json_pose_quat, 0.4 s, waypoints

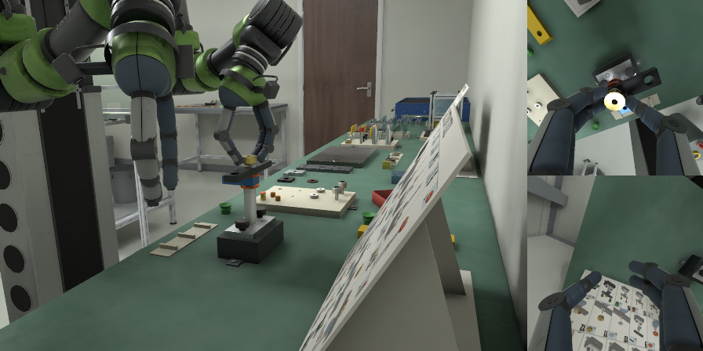R 443 -348 212, 0 0 -100, -50 87 0, 38, tips 0 -28 145, 12 27 147, -12 27 147. L 392 -18 178, 2 3 -100, -55 -83 -4, 24, tips 0 22 145, 12 -18 146, -12 -19 146. Base. Camera 711 -693 313, -39 89 -23, 92 39 -3
{"right": {"position": [0.443, -0.348, 0.212], "rotation": [0.001, -0.259, 0.966, 0.001], "gripper": 0.038, "thumb": [0.000, -0.028, 0.145], "index": [0.012, 0.027, 0.147], "middle": [-0.012, 0.027, 0.147]}, "left": {"position": [0.392, -0.018, 0.178], "rotation": [0.019, -0.957, 0.288, -0.007], "gripper": 0.024, "thumb": [0.000, 0.022, 0.145], "index": [0.012, -0.018, 0.146], "middle": [-0.012, -0.019, 0.146]}, "base": [0.000, 0.000, 0.000]}

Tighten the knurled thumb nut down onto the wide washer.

{"right": {"position": [0.442, -0.348, 0.212], "thumb": [0.000, -0.028, 0.146], "index": [0.012, 0.027, 0.146]}, "left": {"position": [0.393, -0.017, 0.179], "rotation": [0.017, -0.986, -0.167, 0.004], "gripper": 0.036, "thumb": [0.000, 0.027, 0.145], "index": [0.012, -0.026, 0.146], "middle": [-0.012, -0.026, 0.146]}}
